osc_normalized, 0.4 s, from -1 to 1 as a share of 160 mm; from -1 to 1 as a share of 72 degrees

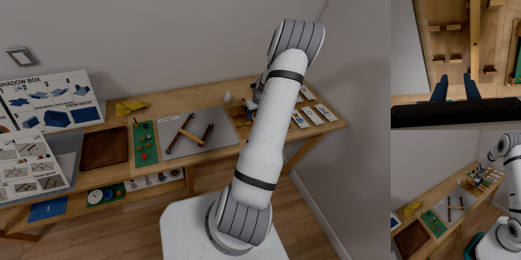R 520 -312 97, 0 0 -100, 4 -100 0, 30. Base. Head -14 53. Camera -4 132 803, 58 -14 -80, -24 -97 0

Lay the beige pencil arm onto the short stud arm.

[0.001, -0.255, -0.138, 0.002, 0.000, -0.008, 0.45, 0.000, 0.000, 0.000, 0.000, 0.000]
